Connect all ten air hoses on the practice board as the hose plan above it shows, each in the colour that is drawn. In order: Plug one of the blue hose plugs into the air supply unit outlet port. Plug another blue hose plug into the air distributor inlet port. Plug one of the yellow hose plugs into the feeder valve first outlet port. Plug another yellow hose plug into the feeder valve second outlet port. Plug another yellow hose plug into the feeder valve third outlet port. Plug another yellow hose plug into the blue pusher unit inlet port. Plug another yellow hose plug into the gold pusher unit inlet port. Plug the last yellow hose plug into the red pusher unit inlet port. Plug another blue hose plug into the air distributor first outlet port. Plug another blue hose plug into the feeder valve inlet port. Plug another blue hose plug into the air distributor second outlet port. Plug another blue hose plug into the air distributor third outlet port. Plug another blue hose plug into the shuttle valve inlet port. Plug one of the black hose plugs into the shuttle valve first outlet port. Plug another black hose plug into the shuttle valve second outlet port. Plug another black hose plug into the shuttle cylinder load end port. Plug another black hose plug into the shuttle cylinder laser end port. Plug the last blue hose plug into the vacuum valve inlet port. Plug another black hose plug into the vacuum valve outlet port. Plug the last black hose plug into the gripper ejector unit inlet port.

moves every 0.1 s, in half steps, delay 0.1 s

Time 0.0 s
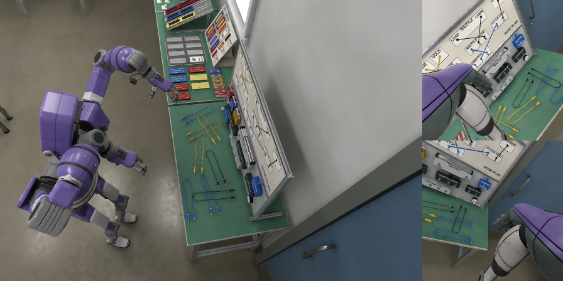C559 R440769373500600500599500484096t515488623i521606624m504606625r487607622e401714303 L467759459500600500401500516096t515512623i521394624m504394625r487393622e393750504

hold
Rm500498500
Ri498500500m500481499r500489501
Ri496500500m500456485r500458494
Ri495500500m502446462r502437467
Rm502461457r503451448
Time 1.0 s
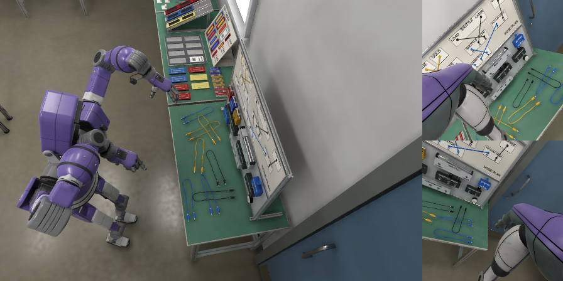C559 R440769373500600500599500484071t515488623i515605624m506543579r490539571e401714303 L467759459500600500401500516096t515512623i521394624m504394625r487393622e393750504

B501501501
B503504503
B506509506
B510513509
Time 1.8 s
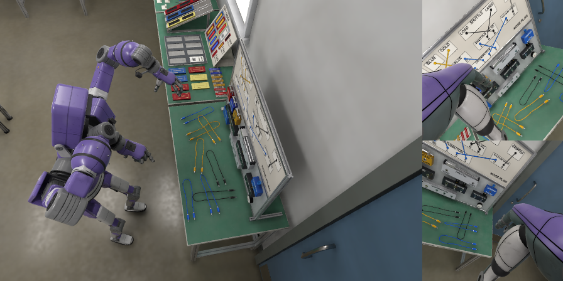C559 R450769386500600500599500489072t515488623i515606624m506544574r490540566e415714314 L473759473500600500401500511096t515512623i521394624m504394625r487393622e397750514

B523531521
B525533523
B527535525
B527537526
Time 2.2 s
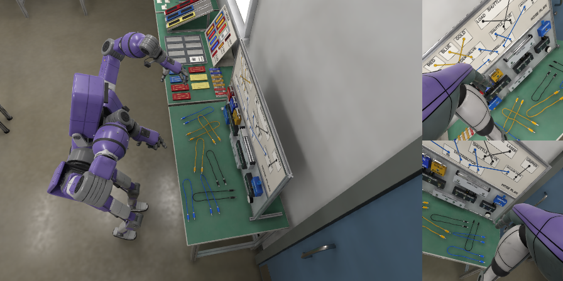C559 R461769402500600500600500495072t515488623i515606624m506544574r490540566e427714326 L478759490500600500400500505096t515512623i521394624m504394625r487393622e400750524

B528538526
B528538526
B528538526
B528538526
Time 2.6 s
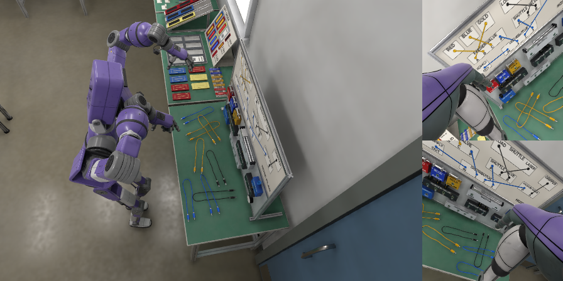C559 R474769424500600500600500503072t515488623i515606624m506544574r490540566e446714345 L484759513500600500400500497096t515512623i521394624m504394625r487393622e403750541

B527537525
B526535524
B525533523
B523530521
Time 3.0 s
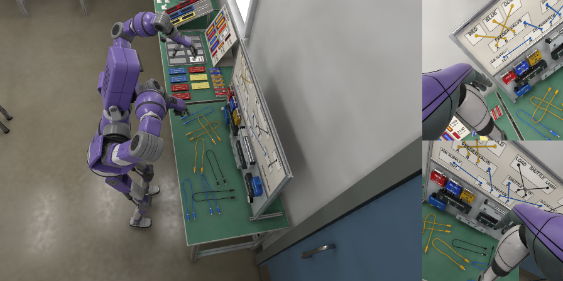C559 R486769449500600500599500511072t515488623i515606624m506544574r490540566e467714370 L488760539500600500401500488096t515512623i521394624m504394625r487393622e405750561

B521528520
B519525517
B517522515
B513517512
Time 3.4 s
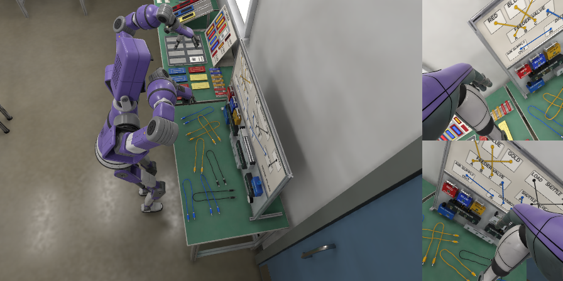C559 R492769465500600500599500517072t515488623i515606624m506544574r490540566e478714386 L490760555500600500401500483096t515512623i521394624m504394625r487393622e406750573

B510513509
B507509506
B504505504
hold
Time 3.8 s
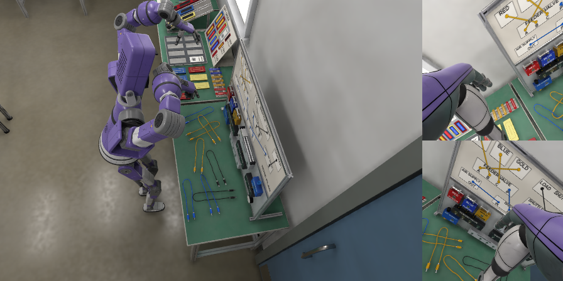C559 R494769471500600500598500519072t515488623i515606624m506544574r490540566e481714391 L490759561500600500402500481096t515512623i521394624m504394625r487393622e406750577

hold
hold
hold
Li498500500m500512501r500507501
